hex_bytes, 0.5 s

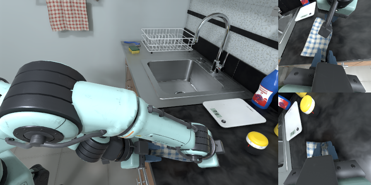R 257 460 329, 55 74 37, 4 42 -91, 24. L 71 461 325, 75 58 31, 4 42 -90, 24. Camera 1312, 2 57 82, 100 -4 0

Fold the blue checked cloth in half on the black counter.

8677805966027586D28F18F07405F165D74665F8F8
